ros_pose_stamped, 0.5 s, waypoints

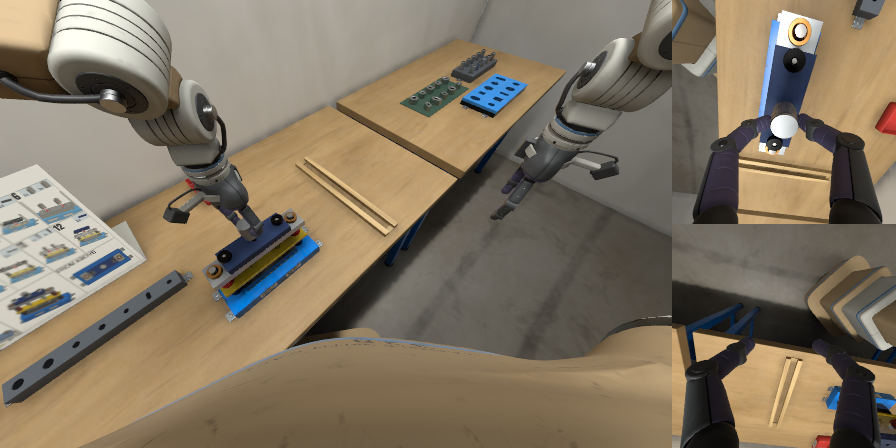R 330 -400 235, 0 0 -100, -71 71 0, 68, tips 0 -43 146, 0 42 147. L 360 132 218, 0 0 -100, 64 77 0, 25, tips 0 22 145, 0 -20 146. Base. Head -9 56. Camera 89 -13 598, 55 -8 -83, -15 -99 0
right_pose: {position: {x: 0.3302, y: -0.4001, z: 0.2351}, orientation: {x: -0.383, y: 0.924, z: 0.002, w: 0.001}}
right_gripper: {position: 0.0678}
right_thumb: {thumb_x: 0.0000, thumb_y: -0.0425, thumb_z: 0.1456}
right_index: {index_x: 0.0000, index_y: 0.0419, index_z: 0.1465}
left_pose: {position: {x: 0.3599, y: 0.1317, z: 0.2182}, orientation: {x: -0.340, y: -0.941, z: 0.000, w: 0.000}}
left_gripper: {position: 0.0253}
left_thumb: {thumb_x: 0.0000, thumb_y: 0.0217, thumb_z: 0.1452}
left_index: {index_x: 0.0000, index_y: -0.0202, index_z: 0.1460}
base: {forward: 0.0000, left: 0.0000, turn_left: 0.000}
head: {pan: -0.152, tilt: 0.983}

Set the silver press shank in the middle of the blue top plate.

right_pose: {position: {x: 0.3300, y: -0.4001, z: 0.2352}, orientation: {x: -0.383, y: 0.924, z: 0.001, w: 0.001}}
right_gripper: {position: 0.0674}
right_thumb: {thumb_x: 0.0000, thumb_y: -0.0431, thumb_z: 0.1456}
right_index: {index_x: 0.0000, index_y: 0.0415, index_z: 0.1465}
left_pose: {position: {x: 0.3590, y: 0.1308, z: 0.2083}, orientation: {x: -0.340, y: -0.941, z: -0.001, w: -0.004}}
left_gripper: {position: 0.0106}
left_thumb: {thumb_x: 0.0000, thumb_y: 0.0036, thumb_z: 0.1381}
left_index: {index_x: 0.0000, index_y: 0.0071, index_z: 0.1342}
base: {forward: -0.0001, left: -0.0001, turn_left: 0.000}
